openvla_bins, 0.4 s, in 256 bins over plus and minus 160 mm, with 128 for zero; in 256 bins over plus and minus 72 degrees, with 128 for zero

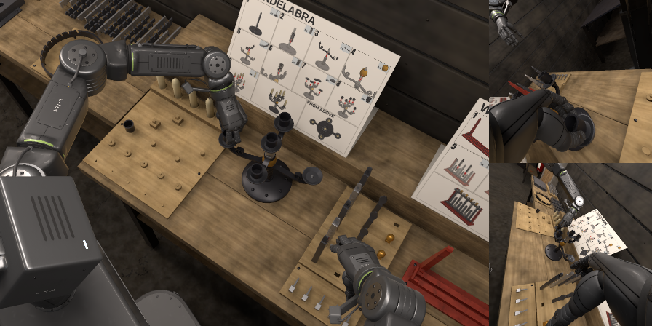R 184 205 872, -1 46 89, -18 -87 45, 81, tips 13 -10 103, 18 89 104, 3 89 105, -11 90 102, -24 88 86. L -42 -74 1206, -1 46 89, -44 -80 41, 25, tips 16 -20 104, 21 -57 105, 5 -58 105, -8 -36 47, -18 -35 43. Base. Camera 1190, 1 -46 -89

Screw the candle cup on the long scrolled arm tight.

128 128 128 128 128 128 255 128 128 128 128 128 128 128 128 128 128 128 128 128 128 128 126 127 128 129 91 57 110 127 134 128 128 123 128 128 124 128 128 129 130 127 128 130 128 128 128
